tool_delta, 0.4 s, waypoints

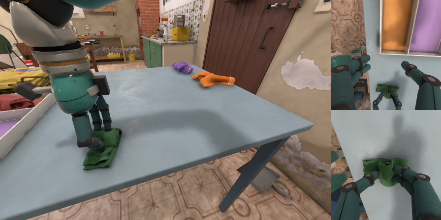R -146 197 187, -1 100 3, -23 -3 97, 29, tips 0 -23 145, 12 23 147, -12 22 147. L -345 117 107, 0 100 0, -29 0 96, 69, tips 0 44 145, 12 -43 147, -12 -43 147. Base. Head -17 34. Camera 235, 0 57 82, 100 0 0

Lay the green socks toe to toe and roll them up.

R501494493504500500502t500499500i500501500m500501500 L500500500500500500501t500500500i500500500m500499500 B500500500 E500499
